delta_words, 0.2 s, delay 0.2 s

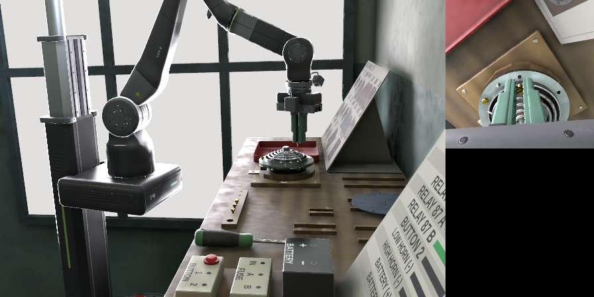R 192 285 1289, 0 100 0, 77 0 -64, 8. Base. Camera 378, -1 23 97, 100 4 0

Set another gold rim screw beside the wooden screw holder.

R left 45 up 23 near 68 cw 16 close 8 B500500500
